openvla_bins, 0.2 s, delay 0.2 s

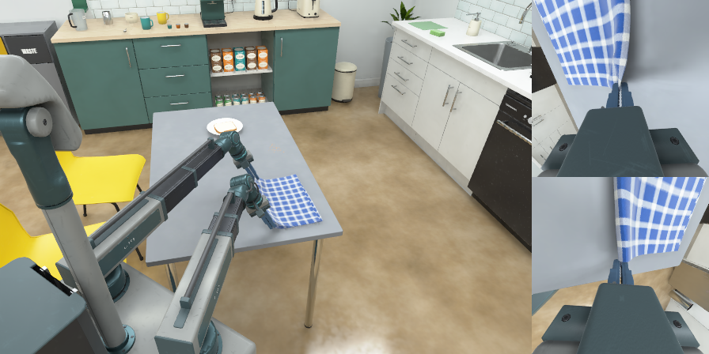R 22 184 1424, 44 67 60, 87 -48 -10, 2. L -47 3 1670, 43 67 61, -88 46 11, 4. Camera 1763, 0 -80 -59

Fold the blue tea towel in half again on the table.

127 128 128 129 127 129 6 127 128 128 128 128 128 20
